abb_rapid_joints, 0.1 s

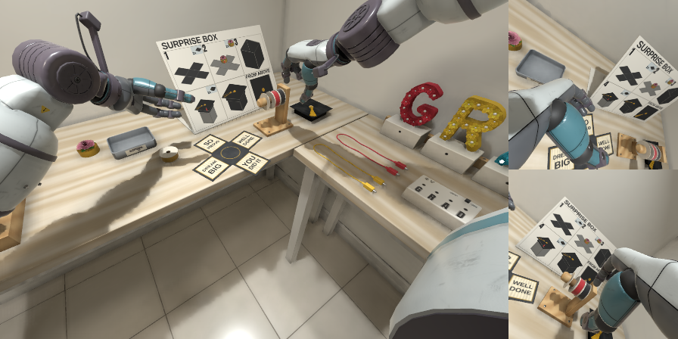R joints 35 141 -26 129 8 -25 123, 646 -529 180, 34 -22 -91, 93 -7 37, 40, tips 22 17 153, 21 99 155, 8 54 93. L joints 104 18 -59 98 -114 67 -68, 775 -231 172, -19 -89 -40, -82 -8 56, 84, tips 22 -6 154, 30 -110 155, 6 -110 154. Torso joints 280. Camera 242 -52 434, 57 -46 -69, -63 -78 0
T_ROB_R: MoveAbsJ [35.0,140.8,-26.3,129.2,7.9,-25.3,123.0], vmax, fine, tool0;
T_ROB_R: g_MoveTo 39.6;
T_ROB_R: Set_thumb [21.6,16.7,153.5];
T_ROB_R: Set_index [21.4,98.8,154.7];
T_ROB_R: Set_middle [8.3,54.4,93.2];
T_ROB_L: MoveAbsJ [104.4,18.3,-58.5,97.8,-114.4,67.2,-67.7], vmax, fine, tool0;
T_ROB_L: g_MoveTo 83.8;
T_ROB_L: Set_thumb [21.6,-5.8,153.7];
T_ROB_L: Set_index [29.7,-109.7,154.9];
T_ROB_L: Set_middle [5.9,-110.2,154.5];
Set_torso [280.2];

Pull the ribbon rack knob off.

T_ROB_R: MoveAbsJ [32.7,135.9,-20.9,129.9,11.6,-33.0,117.1], vmax, fine, tool0;
T_ROB_R: g_MoveTo 39.8;
T_ROB_R: Set_thumb [21.7,16.3,153.5];
T_ROB_R: Set_index [21.3,99.0,154.7];
T_ROB_R: Set_middle [8.3,54.6,93.6];
T_ROB_L: MoveAbsJ [99.3,18.2,-56.9,99.1,-116.0,61.8,-63.4], vmax, fine, tool0;
T_ROB_L: g_MoveTo 84.1;
T_ROB_L: Set_thumb [21.6,-5.5,153.7];
T_ROB_L: Set_index [29.7,-109.7,155.0];
T_ROB_L: Set_middle [5.9,-109.7,154.5];
